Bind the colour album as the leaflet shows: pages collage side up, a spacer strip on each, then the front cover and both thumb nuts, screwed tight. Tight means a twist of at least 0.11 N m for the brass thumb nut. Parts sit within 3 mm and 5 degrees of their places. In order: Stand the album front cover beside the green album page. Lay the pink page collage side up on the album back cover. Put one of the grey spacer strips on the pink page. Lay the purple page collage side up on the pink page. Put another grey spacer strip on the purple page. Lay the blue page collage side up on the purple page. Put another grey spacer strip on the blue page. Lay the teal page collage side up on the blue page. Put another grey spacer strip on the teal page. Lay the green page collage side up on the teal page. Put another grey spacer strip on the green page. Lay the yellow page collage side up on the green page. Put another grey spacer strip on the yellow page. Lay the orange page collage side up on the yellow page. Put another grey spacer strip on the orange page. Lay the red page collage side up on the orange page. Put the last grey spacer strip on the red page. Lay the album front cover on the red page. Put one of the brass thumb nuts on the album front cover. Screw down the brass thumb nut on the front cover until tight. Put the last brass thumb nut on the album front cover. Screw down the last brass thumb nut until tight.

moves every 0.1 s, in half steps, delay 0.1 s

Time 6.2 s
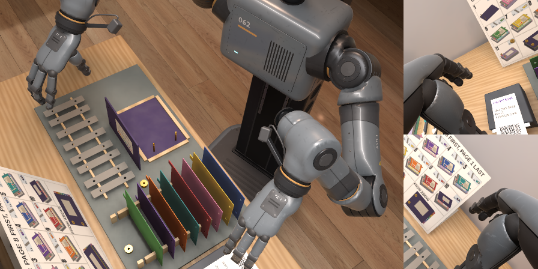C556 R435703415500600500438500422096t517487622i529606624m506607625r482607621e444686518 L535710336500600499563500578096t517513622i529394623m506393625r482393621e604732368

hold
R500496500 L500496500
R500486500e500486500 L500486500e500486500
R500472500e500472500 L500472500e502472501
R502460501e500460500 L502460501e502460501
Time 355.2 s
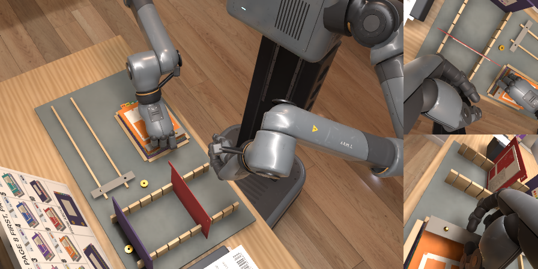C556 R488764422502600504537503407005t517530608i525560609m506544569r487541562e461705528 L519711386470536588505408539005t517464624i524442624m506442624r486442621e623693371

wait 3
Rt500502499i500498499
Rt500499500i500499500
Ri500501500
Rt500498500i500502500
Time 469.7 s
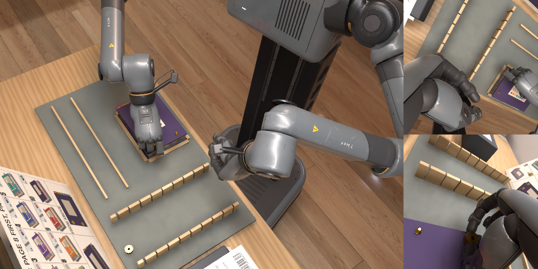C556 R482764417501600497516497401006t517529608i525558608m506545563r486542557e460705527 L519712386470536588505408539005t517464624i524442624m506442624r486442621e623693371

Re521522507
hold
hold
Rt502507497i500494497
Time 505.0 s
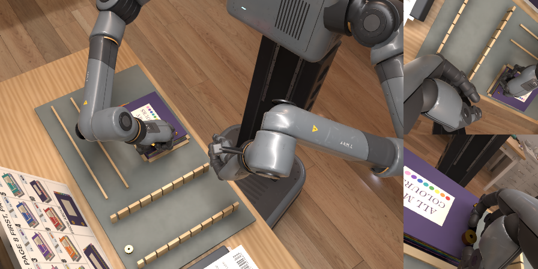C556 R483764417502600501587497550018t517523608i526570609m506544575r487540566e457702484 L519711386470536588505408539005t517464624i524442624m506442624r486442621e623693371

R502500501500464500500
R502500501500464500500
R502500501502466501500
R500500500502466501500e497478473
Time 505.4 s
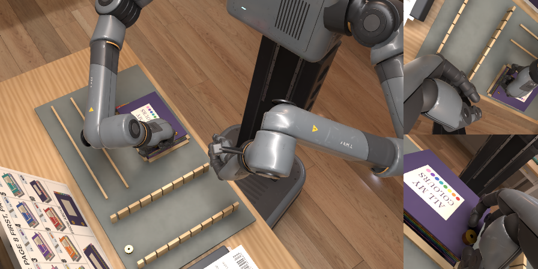C556 R483764417502600502570497571018t517523608i526570609m506544575r487540566e457700478 L519711386470536588505408539005t517464624i524442624m506442624r486442621e623693371

R499500502500464500500e492470473
R499498502500464500500e492468473
R501500503500466500500e494468474
R501500503500466500500e496468475
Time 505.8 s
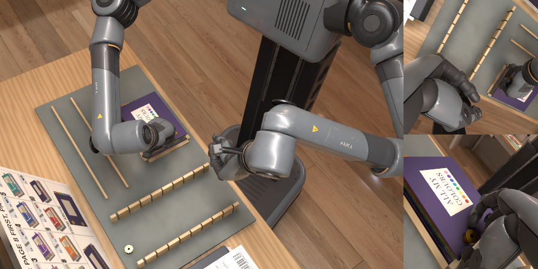C556 R483764417501600503546497589018t517523608i526570609m506544575r487540566e456693471 L519711386470536588505408539005t517464624i524442624m506442624r486442621e623693371

R499498502500466500500e498470476
R499498502500464500500e501476478
R501500503500464500500e501476478
R501500503500464500500e501474478
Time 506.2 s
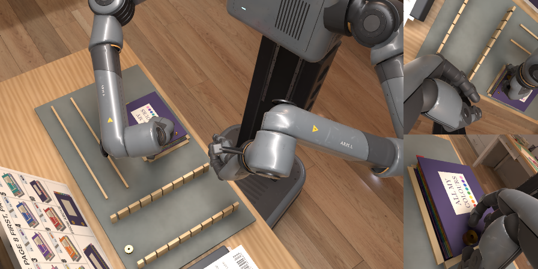C556 R483764418501600503524497597018t517523608i526570609m506544575r487540566e456688467 L519711386470536588505408539005t517464624i524442624m506442624r486442621e623693371

R500500500500466500500e502478480
R500500500500466500500
R500500500500464500500
R499500502500466500500e502480485
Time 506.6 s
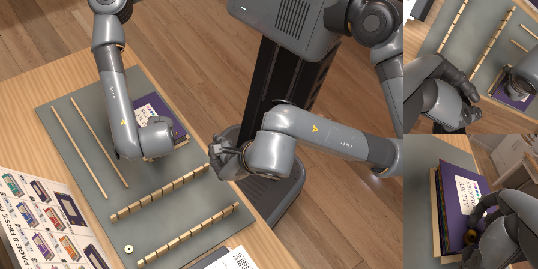C556 R483764418500600503498497600018t517523608i526570609m506544575r487540566e456684463 L519711386470536588505408539005t517464624i524442624m506442624r486442621e623693371

R499500502500472500500e502476485
R500498500500480500500e502480488
Re502490492
R500500500
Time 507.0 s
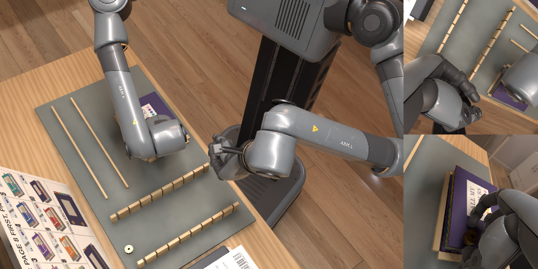C556 R483764418500600503477497597018t517523608i526570609m506544575r487540566e456679460 L519711386470536588505408539005t517464624i524442624m506442624r486442621e623693371

R499500502500500500500
hold
R500500500t500503500i500497500
Rt500505500i500495500
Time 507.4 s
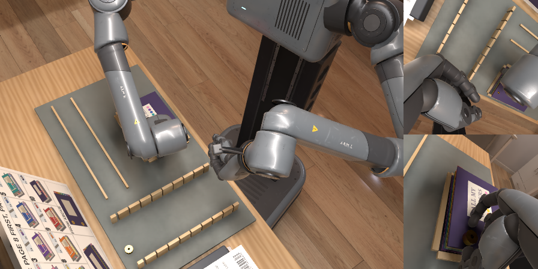C556 R483764418500600503475497597018t517523608i526570609m506544575r487540566e456679460 L519711386470536588505408539005t517464624i524442624m506442624r486442621e623693371

Ri500495500
Ri500495500
Rt500502500i500495500
Ri500495500
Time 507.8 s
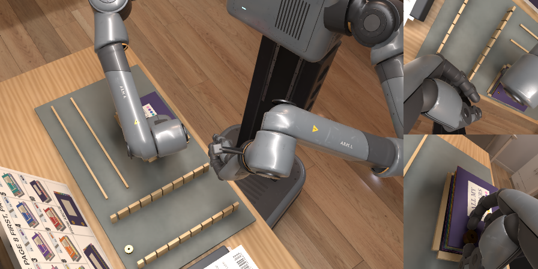C556 R483764418500600503476497597010t517528608i525563609m506544575r487540566e456679460 L519711386470536588505408539005t517464624i524442624m506442624r486442621e623693371

Rt500502500i500495500
Rt500503500i500500499
Rt500499500i500498499
Rt500502499i500496498m500500499r500500499
Rt500504498i499493497m500500497r500500497
Rt501506497i500492496
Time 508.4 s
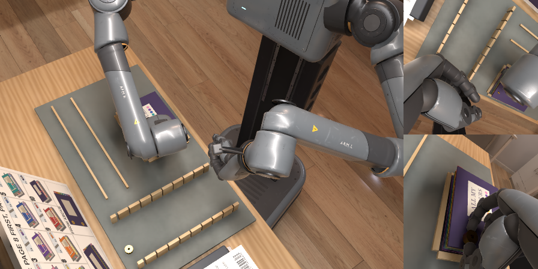C556 R483764418500600503476497597006t517529608i525560609m506544574r487540566e456679460 L519711386470536588505408539005t517464624i524442624m506442624r486442621e623693371

Rm500500497r500500497
Rt501506498i499492497m500500497r500500497
Rm500500497r500500497
Rm500500497r500500497
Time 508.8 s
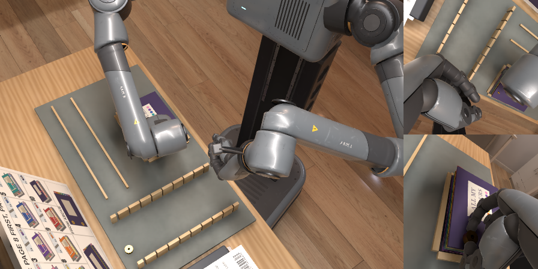C556 R483764418500600503476497597005t517530607i525559609m506544569r487540561e456679460 L519711386470536588505408539005t517464624i524442624m506442624r486442621e623693371

R501500498500506500500m500500497r500500497
R501500498500516500500
R501500498500524500500m500500497r500501498
R501500498500530500500
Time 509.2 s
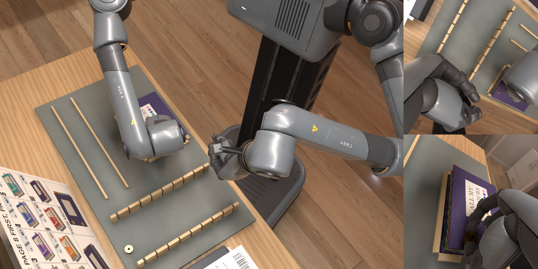C556 R483764418500600503486497599005t517530607i525559610m506544566r487540558e456680461 L519711386470536588505408539005t517464624i524442624m506442624r486442621e623693371

R501498498500534500500
R504498498500536500500m500501498r500502499
R502500497500536500500
R501500498500534500500
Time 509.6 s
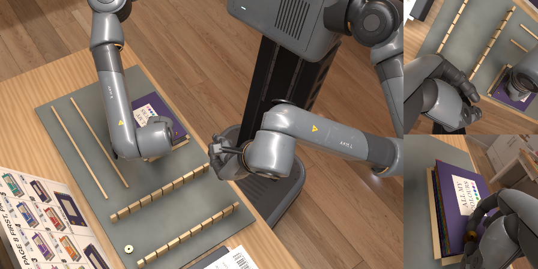C556 R483764418500600503512497599006t517530607i525559610m506545563r486543557e455682463 L519711386470536588505408539005t517464624i524442624m506442624r486442621e623693371

R501500498500534500500
R501500498500534500500
R499500497500534500500
R499500497498534499500
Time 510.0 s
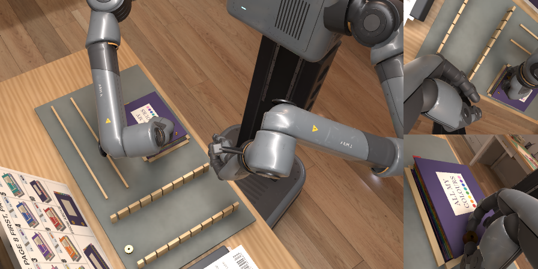C556 R483764418501600503537497593006t517530607i525559610m506545563r486543556e454684467 L519711386470536588505408539005t517464624i524442624m506442624r486442621e623693371

R501500498497536501500
R501500498500536500500
R499500497500534500500
R499500497500534500500
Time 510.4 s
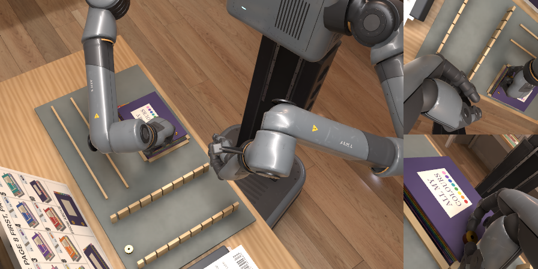C556 R483764417502600503558497582006t517530607i525559610m506545563r486543556e453686470 L519711386470536588505408539005t517464624i524442624m506442624r486442621e623693371

R499500497500534500500
R501500498500534500500
R499500497500534500500
R499500497500534500500
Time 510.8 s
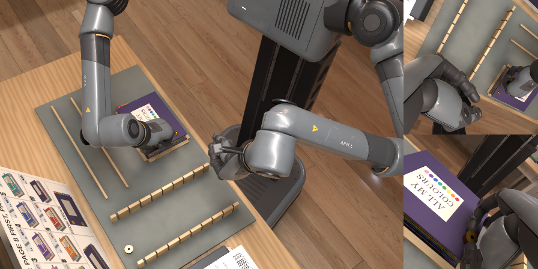C556 R483764417502600502577497564006t517530607i525559610m506545563r486543556e451687475 L519711386470536588505408539005t517464624i524442624m506442624r486442621e623693371

R499500497500536500500
R499500497498534499500
R499500497498534499500
R499500497500534500500
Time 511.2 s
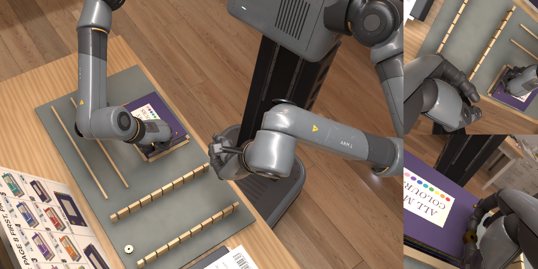C556 R483764417503600501591497542006t517530607i525559610m506545563r486543556e450688481 L519711386470536588505408539005t517464624i524442624m506442624r486442621e623693371

R498500499500534500500
R498500499500534500500
R499500497500534500500
R499500497500536500500
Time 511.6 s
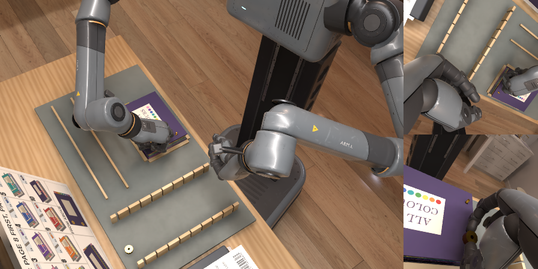C556 R483764417503600501599497514006t517530607i525559610m506545563r486543556e448689489 L519711386470536588505408539005t517464624i524442624m506442624r486442621e623693371

R498500499500536500500
R497498498500534500500
R498498496500534500500
R499498497499534502500
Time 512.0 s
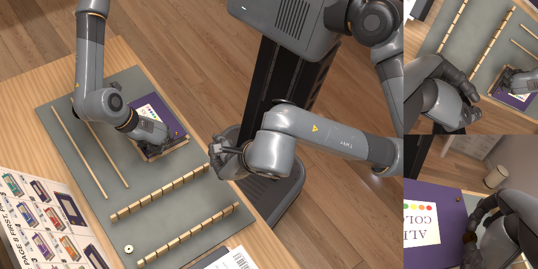C556 R482764417503600500600497491006t517530607i525559610m506545563r486543556e447689494 L519711386470536588505408539005t517464624i524442624m506442624r486442621e623693371

R500500500499534502500
R498500499498534499500
R498500499498534499500
R498500499500534500500
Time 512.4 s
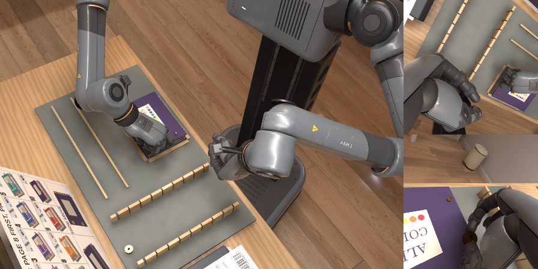C556 R482764416503600499594497466006t517529608i525559610m506545563r486543556e446688501 L519711386470536588505408539005t517464624i524442624m506442624r486442621e623693371

R498500499500534500500
R498500499500534500500
R500500500500534500500
R500500500500534500500
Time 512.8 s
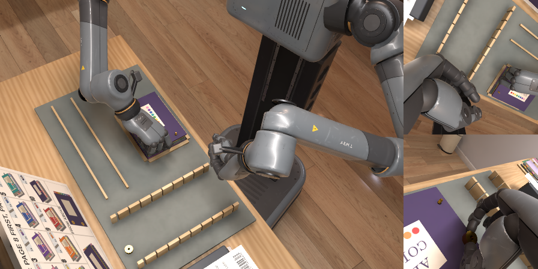C556 R482764416502600498580497440006t517529608i525558610m506545563r486543556e446686508 L519711386470536588505408539005t517464624i524442624m506442624r486442621e623693371

R498500499500534500500
R497500501500536500500
R499500502500536500500
R499502502500534500500
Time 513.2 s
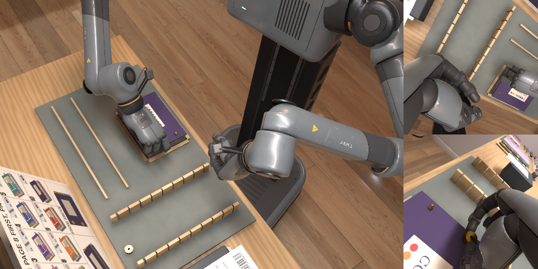C556 R482764416502600498564497423006t517529608i525559610m506545563r486543556e445684511 L519711386470536588505408539005t517464624i524442624m506442624r486442621e623693371

R497502501500534500500
R497500501502534501500
R499500502502534501500
R503500499501532498500
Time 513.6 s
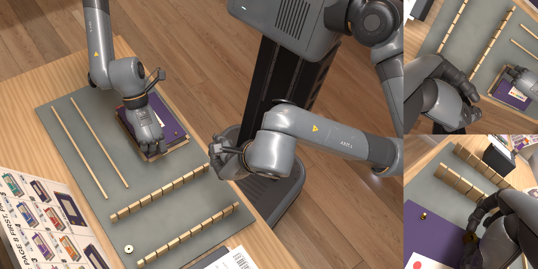C556 R481764416500600497539497408006t517529607i525558610m506545563r486543556e444678513 L519711386470536588505408539005t517464624i524442624m506442624r486442621e623693371

R512500495499524497500e517546526
R505500498500520500500e544598557
R503498499500518500500t504507497i500494496e556608559
R500500500500518500500e561594546
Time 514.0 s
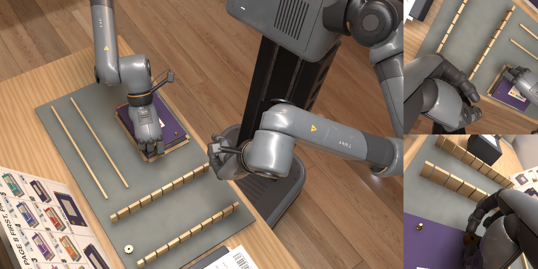C556 R482764416501600497524497403006t516529608i525558609m506545563r486543556e451693521 L519711387470536588505408539005t517464624i524442624m506442624r486442621e623693371

R503500499500524500500e586608544
R500498500500530500500e614622539
R499498502500530500500e610602525
R499500502502524501500e585568512
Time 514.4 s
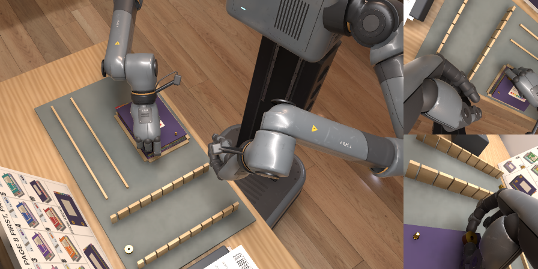C556 R481764417501600496507496400006t517529608i525558609m506545563r486543556e466710528 L519711386470536588505408539005t517464624i524442624m506442624r486442621e623693371

R499500502502512501500e551534504
R500500500502504501500
hold
hold
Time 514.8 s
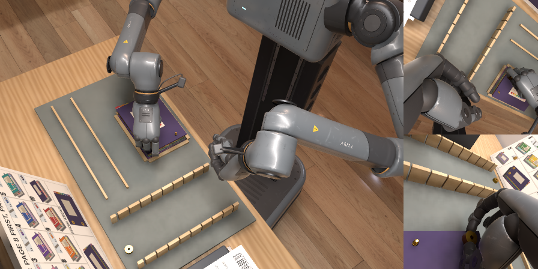C556 R481764417500600497499497400006t518529608i525558609m506545563r486543556e478719530 L519711386470536588505408539005t517464624i524442624m506442624r486442621e623693371

hold
Rt501506498i499494497
Rt501502499i500498499
Rt500499500i500501500e513508501
R500498500i500501500
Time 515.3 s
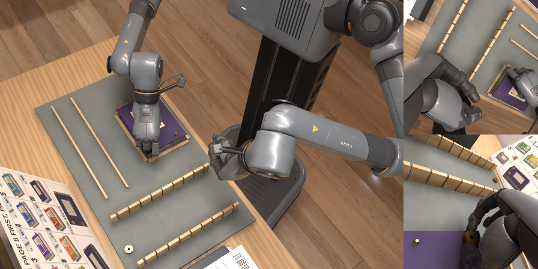C556 R481764417500600497499497400006t518529608i525559609m506545563r486543556e478719530 L519711386470536588505408539005t517464624i524442624m506442624r486442621e623693371

Rt500498500i500502500
Rt500497500i500502500
Rt500495500i500505500m500500501
Rt500493501i501509500m500499505r500499505
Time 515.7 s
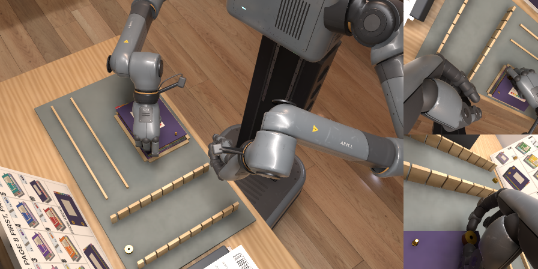C556 R481764417500600497499497400011t518526608i525561609m506545563r486543556e479720530 L519711386470536588505408539005t517464624i524442624m506442624r486442621e623693371

Rt500497500m500500506r500497506
Rm500500506r500498507
Rm500500506r500499505
Rm500499505r500500504
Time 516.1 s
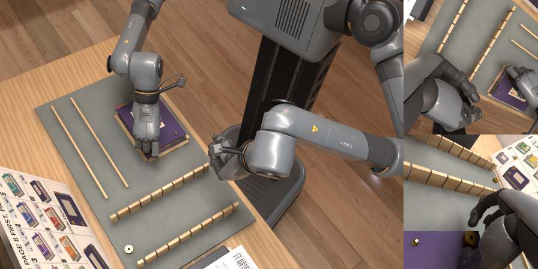C556 R481764417500600497499497400019t518522608i526570609m506545570r487540563e479720530 L519711386470536588505408539005t517464624i524442624m506442624r486442621e623693371

R500500500500496500500m500499504
R500500500500486500500
R500500500500476500500m500500501
R500502500500468500500
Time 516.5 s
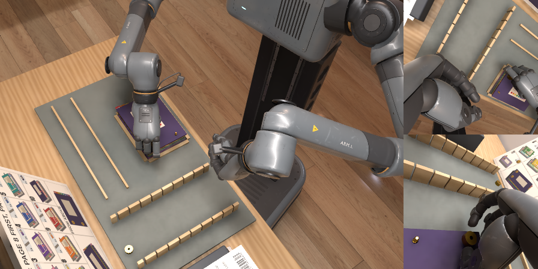C556 R481764417500600497506497400018t518522608i526570609m506543575r487540566e478720529 L519711386470536588505408539005t517464624i524442624m506442624r486442621e623693371

R500502500500466500500
R501500498498466499500
R501500498499464497500
R501500498501464498500
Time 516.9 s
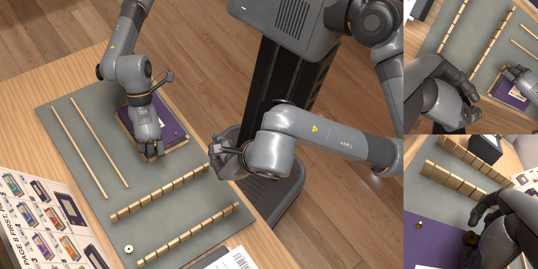C556 R481764416501600497534497406018t518522608i526570609m506544575r487540566e472716526 L519711386470536588505408539005t517464624i524442624m506442624r486442621e623693371

R503500499500464500500
R503500499500464500500
R503500499500464500500
R503500499500464500500
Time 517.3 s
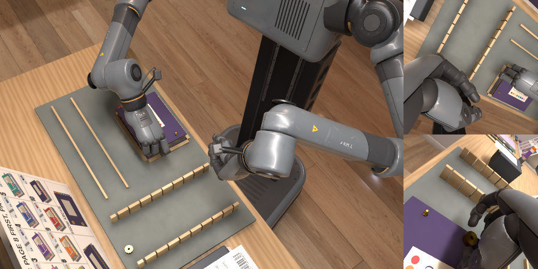C556 R482764416502600497559497419018t518522608i526570609m506544575r487540566e468715521 L519711386470536588505408539005t517464624i524442624m506442624r486442621e623693371

R503500499500466500500
R503500499500466500500
R501500498500464500500
R502500501500464500500
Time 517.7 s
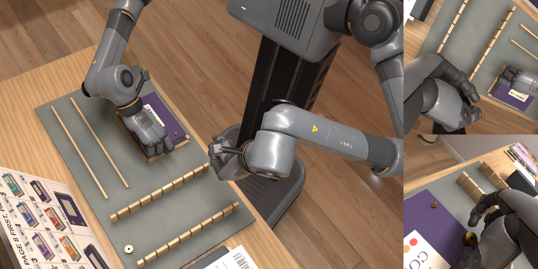C556 R482764416502600498578497437018t518522608i526570609m506544575r487540566e466714515 L519711386470536588505408539005t517464624i524442624m506442624r486442621e623693371

R502500501503466499500
R502498501503466499500
R500498500500464500500
R502500501500464500500
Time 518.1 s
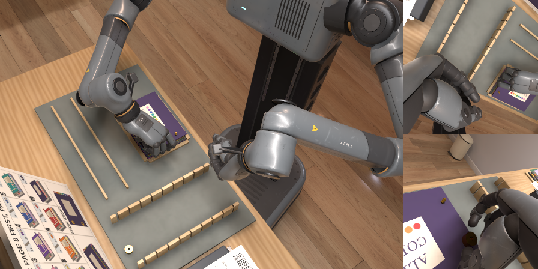C556 R482764416503600499592497460018t518522608i526570609m506544575r487540566e463713508 L519711386470536588505408539005t517464624i524442624m506442624r486442621e623693371

R502500501500464500500
R503500499500464500500
R502500501500464500500
R502500501502466501500
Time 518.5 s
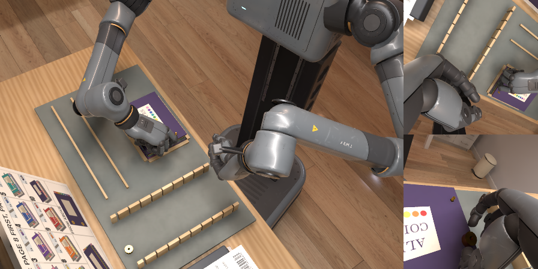C556 R483764416503600499599497483018t518522608i526570609m506544575r487540566e462712503 L519711386470536588505408539005t517464624i524442624m506442624r486442621e623693371

R502500501502466501500
R502500501500464500500
R500498500500464500500
R500498500500466500500
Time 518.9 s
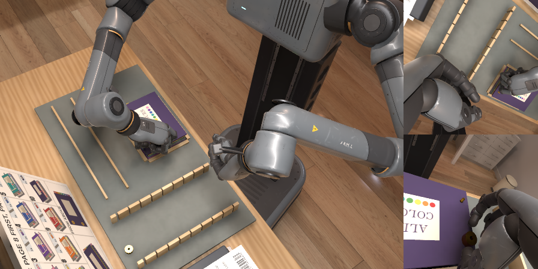C556 R483764417503600500599497513018t518522608i526570609m506544575r487540566e460709494 L519711386470536588505408539005t517464624i524442624m506442624r486442621e623693371

R503500499500466500500
R503500499500464500500
R502500501502464501500
R501498503502464501500e502496471
